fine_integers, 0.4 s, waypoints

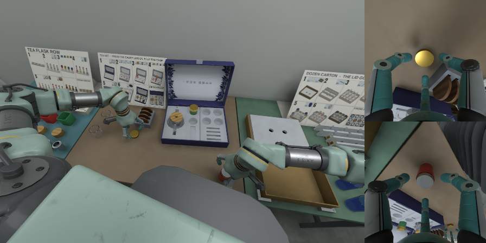R 348 -74 92, 11 8 -99, -54 84 1, 73, tips 0 -45 147, 38 22 147, -38 22 147. L 397 441 45, 0 0 -100, 29 96 0, 63, tips 0 40 147, 34 -20 146, -34 -20 147. Base. Head 22 52. Camera 95 30 690, 56 23 -79, 37 -93 0
34757,-7447,9232,-8494,28924,660,7310,0,-4487,14652,3848,2213,14680,-3847,2213,14681,39702,44057,4527,-4648,-31054,42,6332,0,4005,14670,3415,-1969,14645,-3423,-1973,14666,0,0,0,3804,9150

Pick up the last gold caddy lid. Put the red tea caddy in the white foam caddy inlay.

34681,-7409,5234,-8495,28916,658,7335,0,-4450,14653,3883,2221,14684,-3883,2221,14685,39663,43803,1515,-4656,-31056,43,6404,0,4026,14666,3435,-1969,14643,-3509,-2025,14658,-6,6,2,3822,9144
